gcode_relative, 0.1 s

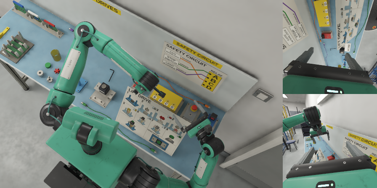R 442 -224 494, 39 92 -7, 91 -37 20, 110. L 475 27 402, 27 26 -93, -95 24 -22, 110. Base. Camera -47 -264 1637, 35 20 -92, 58 -81 4

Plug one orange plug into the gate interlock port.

T2 G91 G1 X2.1 Y0.9 Z1.4 A0.9 B-0.6 C-0.1 S110.0
